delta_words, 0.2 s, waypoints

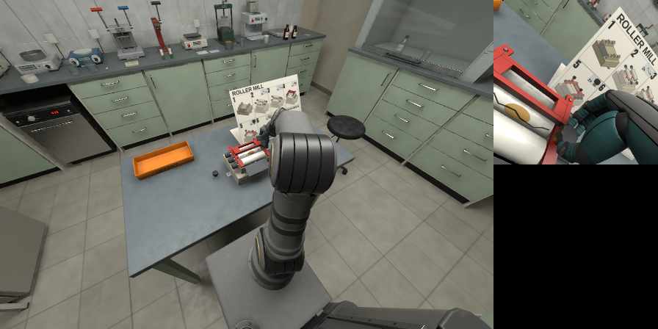R 79 501 547, 2 100 -1, -27 1 96, 20, tips 14 24 104, 18 57 105, 3 55 106. Base. Head -29 50. Camera 642, 0 76 65, 100 0 0

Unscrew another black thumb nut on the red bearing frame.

R left 1 away 1 ccw 29 tipleft 1 close 15t500512497i499489497m500495498 B500500500 E500500
